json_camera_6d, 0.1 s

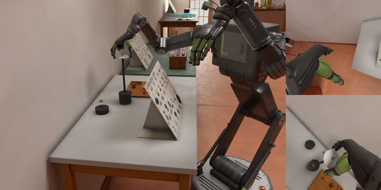R -117 -226 1567, 2 92 40, -100 6 -7, 80, tips 16 0 125, 24 95 126, 7 94 126, -10 42 58, -22 41 52. L 220 -133 978, 4 92 40, 82 -25 51, 96, tips 15 12 123, 21 -106 124, 4 -106 125, -13 -107 122, -28 -104 102. Base. Camera 708, -3 -92 -40
{"right": {"position": [-0.117, -0.226, 1.567], "rotation": [0.084, 0.395, -0.915, -0.996, 0.055, -0.068], "gripper": 0.080, "thumb": [0.016, 0.000, 0.125], "index": [0.024, 0.095, 0.126], "middle": [0.007, 0.094, 0.126], "ring": [-0.010, 0.042, 0.058], "little": [-0.022, 0.041, 0.052]}, "left": {"position": [0.220, -0.133, 0.978], "rotation": [-0.572, -0.306, 0.761, 0.819, -0.254, 0.514], "gripper": 0.096, "thumb": [0.015, 0.012, 0.123], "index": [0.021, -0.106, 0.124], "middle": [0.004, -0.106, 0.125], "ring": [-0.013, -0.107, 0.122], "little": [-0.028, -0.104, 0.102]}, "base": [0.000, 0.000, 0.000]}

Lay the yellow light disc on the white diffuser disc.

{"right": {"position": [-0.117, -0.227, 1.567], "rotation": [0.085, 0.395, -0.915, -0.996, 0.056, -0.068], "gripper": 0.082, "thumb": [0.015, -0.002, 0.125], "index": [0.024, 0.095, 0.125], "middle": [0.007, 0.095, 0.125], "ring": [-0.010, 0.042, 0.061], "little": [-0.022, 0.040, 0.055]}, "left": {"position": [0.220, -0.133, 0.978], "rotation": [-0.572, -0.306, 0.761, 0.819, -0.254, 0.514], "gripper": 0.096, "thumb": [0.015, 0.012, 0.123], "index": [0.021, -0.106, 0.124], "middle": [0.004, -0.106, 0.125], "ring": [-0.013, -0.107, 0.122], "little": [-0.028, -0.104, 0.102]}, "base": [0.000, 0.000, 0.000]}
